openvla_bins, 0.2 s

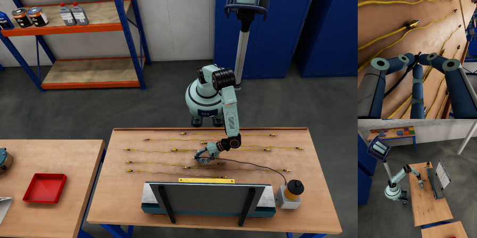R 112 229 1441, -79 45 43, -39 -90 22, 9, tips 0 -14 146, 9 5 145, -12 7 146. Base. Camera 1310, -10 -62 -78

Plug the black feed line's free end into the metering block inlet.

129 122 120 128 126 125 0 128 128 128 128 128 128 128 128 128 128 128 128
